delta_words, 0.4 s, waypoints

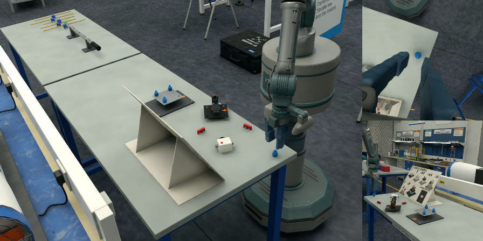R 278 849 1042, 0 100 1, 55 0 -84, 32. Base. Camera 915, -5 56 82, 100 9 0

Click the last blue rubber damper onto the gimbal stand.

R left 1 down 50 away 1 tipaway 0 B500500500
